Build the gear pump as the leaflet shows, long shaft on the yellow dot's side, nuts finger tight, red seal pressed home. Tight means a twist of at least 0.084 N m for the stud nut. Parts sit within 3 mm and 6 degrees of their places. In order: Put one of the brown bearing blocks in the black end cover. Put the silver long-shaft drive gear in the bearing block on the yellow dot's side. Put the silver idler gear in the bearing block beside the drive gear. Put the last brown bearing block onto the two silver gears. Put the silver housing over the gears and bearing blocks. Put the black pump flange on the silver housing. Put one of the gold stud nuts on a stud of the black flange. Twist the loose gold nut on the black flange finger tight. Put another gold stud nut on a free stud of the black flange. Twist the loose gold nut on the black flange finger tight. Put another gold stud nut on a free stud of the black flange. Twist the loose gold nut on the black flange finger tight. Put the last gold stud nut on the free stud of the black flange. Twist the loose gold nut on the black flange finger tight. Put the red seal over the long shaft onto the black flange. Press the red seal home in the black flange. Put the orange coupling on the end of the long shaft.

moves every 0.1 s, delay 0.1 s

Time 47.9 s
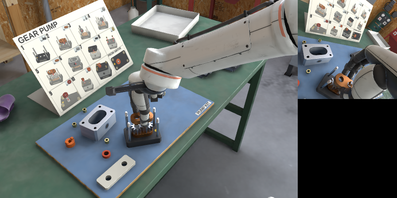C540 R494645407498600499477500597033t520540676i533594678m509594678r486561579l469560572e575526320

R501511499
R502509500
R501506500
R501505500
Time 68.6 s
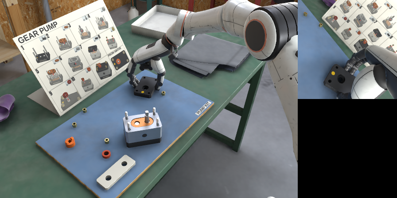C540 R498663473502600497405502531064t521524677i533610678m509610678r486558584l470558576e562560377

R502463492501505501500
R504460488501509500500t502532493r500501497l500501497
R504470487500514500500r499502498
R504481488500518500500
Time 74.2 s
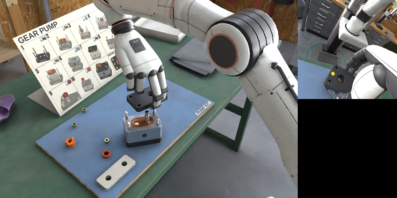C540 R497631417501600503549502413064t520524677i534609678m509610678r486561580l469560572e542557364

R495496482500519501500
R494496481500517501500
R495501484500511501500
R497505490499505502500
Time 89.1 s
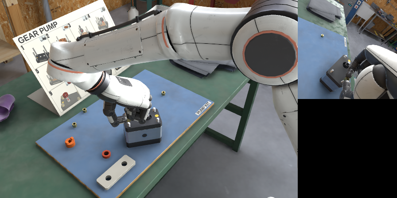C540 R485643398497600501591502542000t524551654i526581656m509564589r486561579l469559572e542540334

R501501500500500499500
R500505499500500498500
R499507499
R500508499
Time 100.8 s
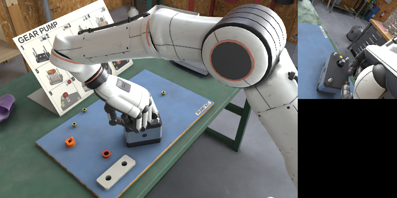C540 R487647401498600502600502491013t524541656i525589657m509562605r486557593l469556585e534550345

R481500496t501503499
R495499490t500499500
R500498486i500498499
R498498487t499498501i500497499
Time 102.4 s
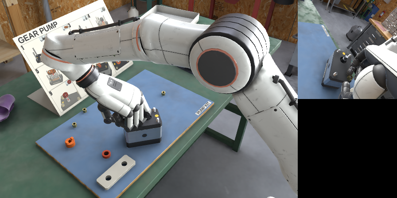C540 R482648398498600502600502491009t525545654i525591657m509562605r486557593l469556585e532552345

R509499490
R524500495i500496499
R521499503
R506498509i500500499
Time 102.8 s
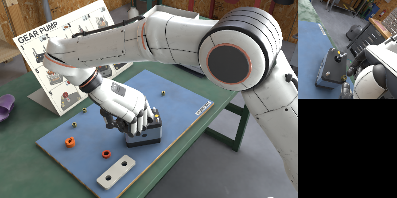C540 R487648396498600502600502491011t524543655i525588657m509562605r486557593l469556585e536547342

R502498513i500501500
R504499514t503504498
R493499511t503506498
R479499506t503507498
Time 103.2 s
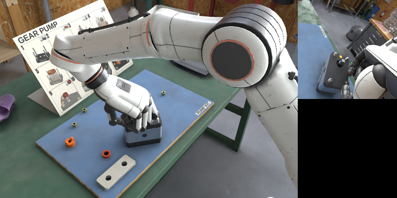C540 R486647401498600502600502491010t524544655i525588656m509562605r486557593l469556585e534550345

R482499497t501503499
R496500491t500499500
R500499487
R497499487
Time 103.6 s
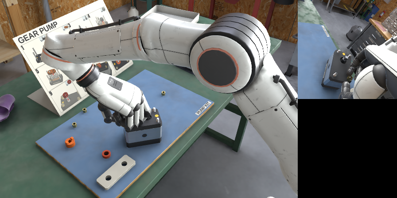C540 R482648399498600502600502491009t525546654i525590657m509562605r486557593l469556585e532552345

R508499490i500498499
R522498494i500497499
R520498502
R506499509
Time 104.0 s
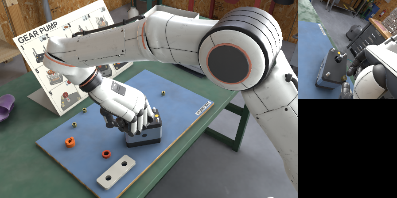C540 R487647396498600502600503491012t525542655i525589656m509562605r486557593l469556585e536547342

R503501513t501504499i500501500
R505501513t502504499i500501500
R494500509t502505499i500500501
R479500505t502507499i500499500
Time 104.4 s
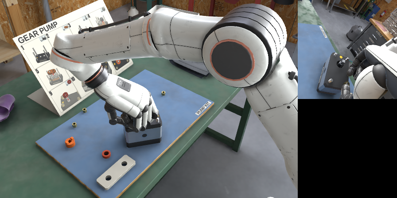C540 R486647401498600502600502491011t524544655i525589657m509562605r486557593l469556585e535550345

R482500498t501503500
R495500491t500499500
R499500486t499498500
R496499484
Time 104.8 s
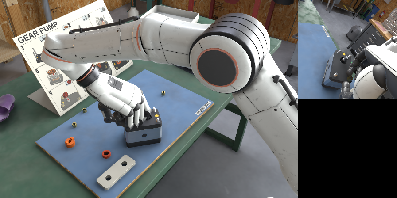C540 R482648400498600502600502491009t525546654i525590657m509562605r486557593l469556585e532552345

R508499488
R522499494i500496498
R520498502i500499499
R507498509
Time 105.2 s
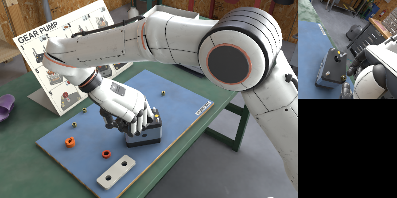C540 R487647396498600502600502491010t524543655i525588656m509562605r486557593l469556585e536547342

R503500513
R505500513t503503499
R494500510t503504499
R480500506t504507499
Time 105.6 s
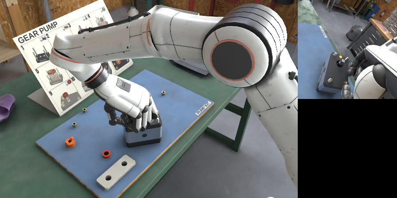C540 R487647400498600502600502491013t523541655i525588656m509562605r486557593l469556585e535550345

R483501497t501503500
R496500490t499500500
R500499487i500498500
R496498489t499499500
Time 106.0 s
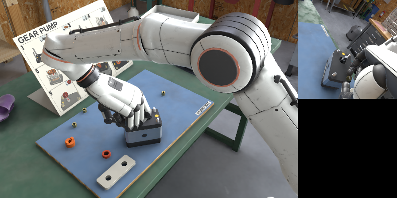C540 R482647398498600502600502491009t524546654i525590657m509562605r486557593l469556585e532551344

R501499497t500499500
R510500505i500497499
R511500506
R506499502
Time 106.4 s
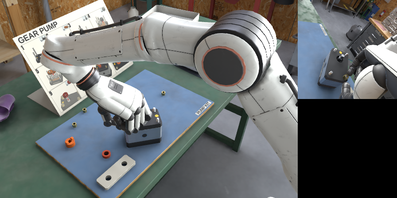C540 R484647399498600502600502491009t524545654i525589657m509562605r486557593l469556585e534550344

Ri500499500
Ri500501500
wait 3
R501500501i500499500
hold
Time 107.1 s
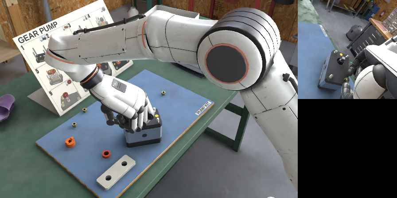C540 R484647399498600502600502491009t524545654i525589657m509562605r486557593l469556585e534550344

hold
hold
R502498499500495500500
R502498499500490500500
R502499499500488500500
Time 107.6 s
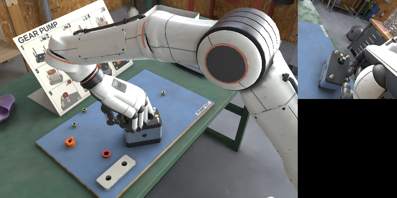C540 R484647399498600502600502496009t524545654i525588657m509562605r486557593l469556585e535549343

R502500499500489500500
hold
R501498500501498500500
hold
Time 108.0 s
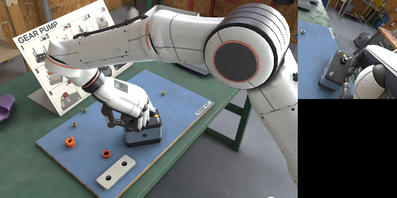C540 R485647399498600502600502508009t524545654i525588657m509562605r486557593l469556585e536547341

R501499500500500500500
Rt500502500i500497500
Rt500505500i500495500
R501500499i500495500
Rt500503500i501495500
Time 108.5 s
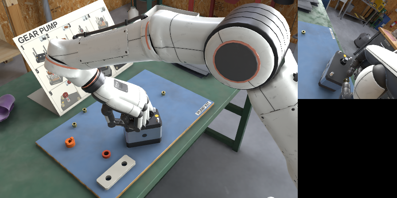C540 R485647399498600502600502508003t524549654i525584657m509562605r486557593l469556585e536547341

Rt500498500i501495500
Ri501495500
Ri500498500
Rt501507498i501494497m500500498r500500499l501500499
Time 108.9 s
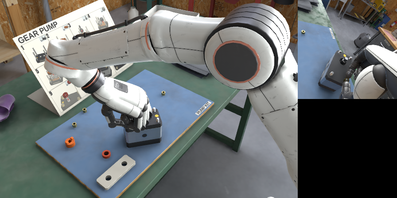C540 R485647398498600502600502508003t524547654i526580657m509562605r486557593l469556585e536547341

Rt502514495i502488493m500500495r500500496l501500496
Rt502518492i503484490
Rm500500495r500500496l501501496
R501500500t502518492i504482490m500500496r500500496l501501496
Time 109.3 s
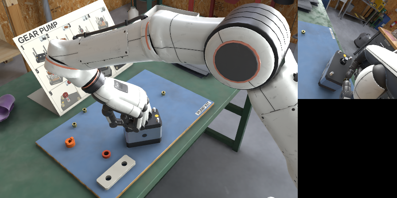C540 R485647398498600502600502508000t524551654i526579656m509562599r486557588l470557580e536547341

R501501500m500500496r500500496
Rm500500496r500501496l500501497
Rm500500496r499501496l500501497
Rm500500496r499501496l500501497
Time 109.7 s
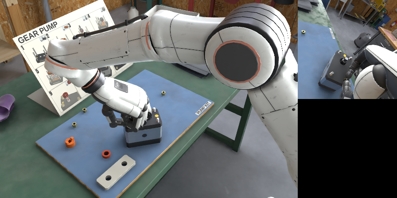C540 R485647398498600502600502508000t524551654i526579657m509562594r486558584l470558576e536547341

Rm500501496r499501497l500501497
hold
Rm500502498r500502498l500501498
hold
hold
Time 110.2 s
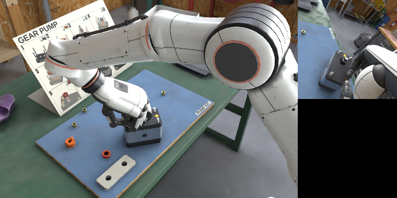C540 R485647398498600502600502508000t524551654i526579657m510564590r486560580l469560572e536547341

R501502500500506500500
R500502500500512500500
R500502500500515500500
R500502500499515500500
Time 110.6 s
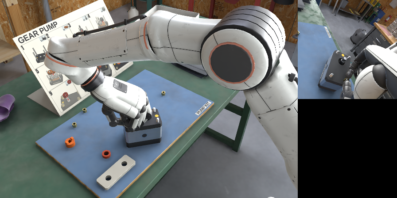C540 R484647399498600503600502494000t523551654i526579657m510564589r486560580l469560572e534549343

R500502500499514500500
R500502500500514500500
R500502500500515501500
R500502500500515501500
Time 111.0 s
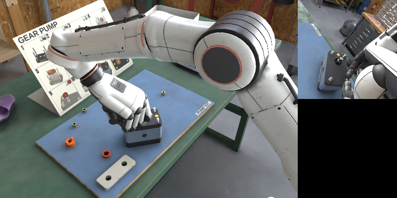C540 R484647399499600503596502472000t523551654i526579657m510564589r486560580l469560572e533553347

R500501500499515500500
R500501500499515500500
R500501500500515501500
R500502500500514501500
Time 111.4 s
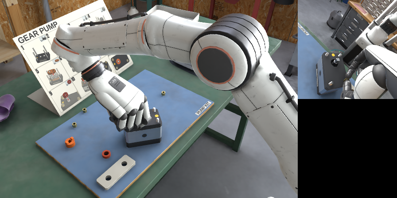C540 R484647399499600503588502452000t523551654i526579657m510564589r486560580l469560572e533555351

R500502500500509500500
hold
R501499500500499500500
hold
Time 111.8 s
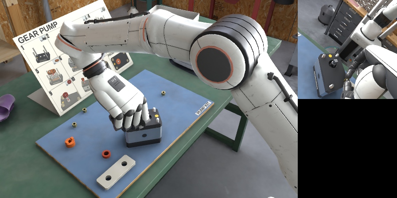C540 R484647399500600503584502446000t522551654i526579657m510564589r486560580l469560572e533556352

hold
hold
hold
R500501499500506501500
R500503499500511501500t506517491i504482489r499501499
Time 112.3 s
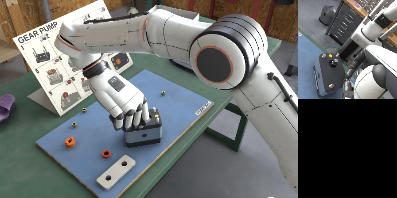C540 R484647399499600503581502442000t522551654i526579657m510564589r486560580l469560572e533556352

R500503499499512501500
R500503500499512501500
R500502500500513501500
R501502500500512500500
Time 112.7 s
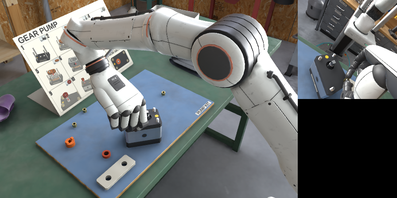C540 R484647399499600503571503430000t523551654i526579657m510564589r485561579l469560572e534556354

R501502500500508500500
hold
hold
R501499500500500500500
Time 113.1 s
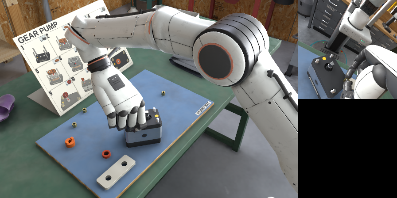C540 R484647399500600503567503425000t522551654i526579657m510564589r485561579l469560572e534557355

hold
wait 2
Rt505515493i503485491r500501500
R501500500t502506498i501493497
R501502500t500499500i500501500r500500499
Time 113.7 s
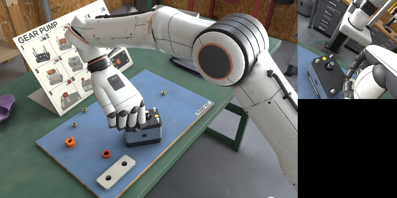C540 R484647399500600503567502426000t522551654i526579657m510564589r485561579l469560572e534557355

Rr500499500
Rt501498500i500502500
Rt501498500i500502500
Rt501496500i499506500m500499502r500500502l501499502
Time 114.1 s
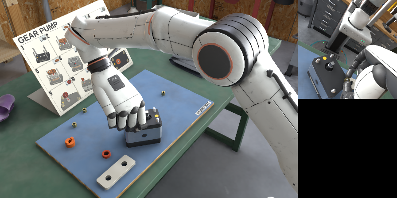C540 R484648399500600503567503425003t522548654i526582657m510564589r486560579l468560572e534557355

Rt501496501i499508500m500499508r500498507l501498506
R501500499499500501500t501498501i499507500m500497510r500498508l501498506
Rm499499510r500499508l501499507
R501499500t501500500i500500499m499500507r500500503l500500502
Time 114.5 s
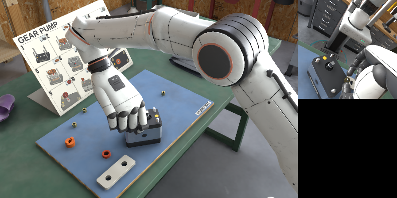C540 R484648399499600502567502425009t524545655i525590657m509561601r486558589l469557580e534557355

Ri500499500m500501505r500500505l501498505
R501498500m500500503r500500503
R501491500i500499500r500500503
R500481500
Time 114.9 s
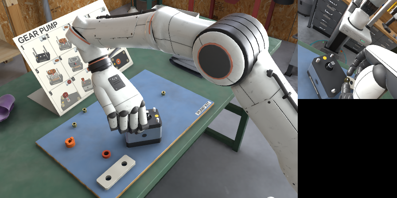C540 R484647399499600502567502425009t524545655i525589657m509562605r486558593l469555584e535556355

R494479503501496500500
R486484507500490500500
R484494507500485499500
R487500506501483499500
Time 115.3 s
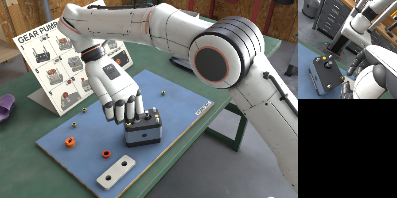C540 R478640402499600502578502437009t524545655i525589657m509562605r486557593l469555584e531560355

R490503504501481500500
R492503504500481500500
R493503504501481500500
R493502503501482500500
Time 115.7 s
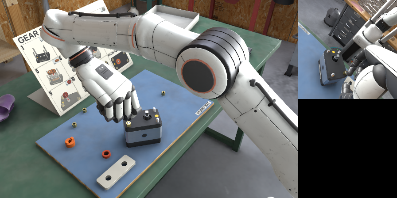C540 R475642403498600502591502459009t524545655i525589657m509562605r486557593l469555584e527563353

R493501502501482500500
R493501502501481500500
R494501503501481500500
R494501503501482500500
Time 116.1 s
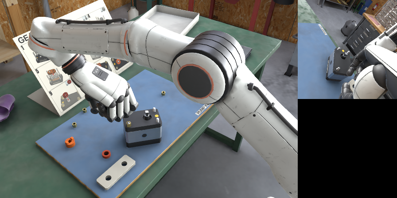C540 R471643405498600502599502489009t524545655i525589657m509562605r486557593l469555584e525562350

R493502503501482500500
R493502503500481501500
R493501503500481501500
R494500504501482500500
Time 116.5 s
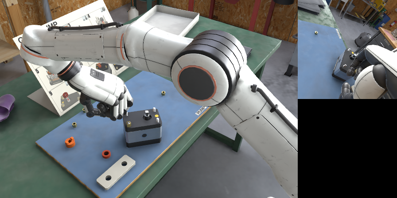C540 R468644406497600500599503514009t524545655i525589657m509562605r486557593l469555584e525559346

R494501503501481500500
R494501503501481501500
R494501503501482501500
R493501503501482501500
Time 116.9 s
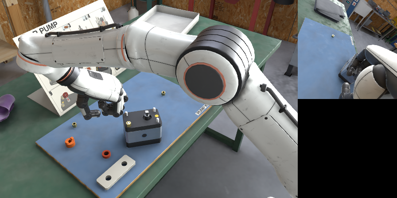C540 R465645407497600500591503542009t524545655i525589657m509562605r486557593l469555584e527556342

R493502503501481501500
R494502503501482500500
R494501504500482500500
R494501504500481501500
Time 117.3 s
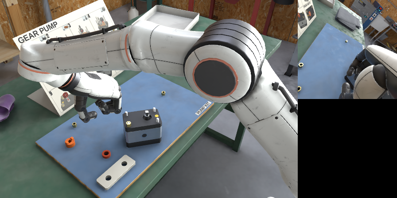C540 R462646409497600499573503568009t524545655i525589657m509562605r486557593l469555584e529552340

R494501504501481501500
R494502503501482501500
R494502503501482501500
R495502504501482501500
